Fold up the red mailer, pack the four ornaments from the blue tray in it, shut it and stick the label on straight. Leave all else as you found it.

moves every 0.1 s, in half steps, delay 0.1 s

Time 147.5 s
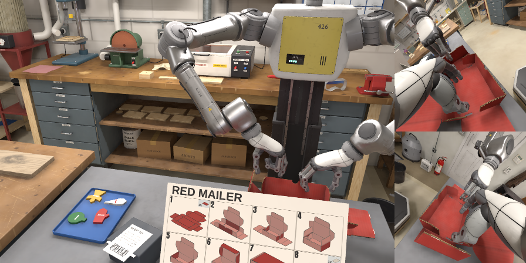C525 R562645479501600501594500466036t513515634i516587635m507547580r489544571e484548534 L597650470497600505599504485063t512489634i525410635m507410635r489410631e686541471

R548584487i500501500 L520494490519470501500t499504500i500496500m500496500r500496500
R525594493 L519492493519470501500t500501500i500499500m500499500r500499500
R510588497 L518492491519470501500t499504500i500496500m500496500r500496500
R502576499 L518492489519468501500t500501500i500499500m500499500r500499500
R502560499 L517492487519468501500t499504500i500496500m500496500r500496500
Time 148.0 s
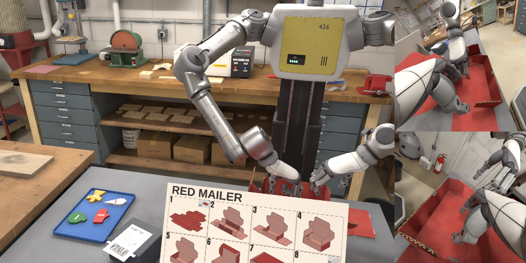C525 R574667475501600502594499466038t512513634i516588635m507547580r489544571e495567527 L602648466492597522599505514070t512492634i525406635m507406635r489406632e695542473

R502544501 L519494486519470501500t500501500i500499500m500499500r500499500
R501522502 L520494490519470501500t499504500i500496500m500497500r500496500
Ri500499500 L522494490519470501500t500501500i500499500m500499500r500499500
R497520503t500506500i500495500m500500499r500500499 L519496486519470501500t499504500i500496500m500496500r500496500
Rt501510500i501490500m500500496r500500497 L517496487519468501500t500501500i500499500m500499500r500499500
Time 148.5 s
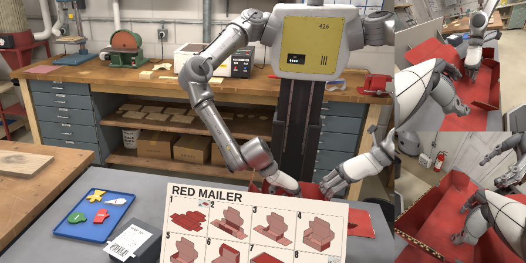C525 R574675474501600501594499466040t512512633i516588635m507547580r489544571e498574528 L607646463483592535591501541077t511496634i525402635m507402635r489402632e702543476

Rt501510500i501491500r500500497 L516494489519468501500t499504500i500496500m500496500r500496500
Rt501509500i501492500m500500497r500500497 L516494489517470501500t500501500i500499500m500499500r500499500
Rt500509500m500500497r500500497 L511496489516472506500t499504500i500496500m500496500r500496500
Rt500509500i500493500m500500497r500500497 L504500484515470510500t500501500i500499500m500499500r500499500
Rt500509500m500500497r500500497 L491508482513472515500t499504500i500496500m500496500r500496500
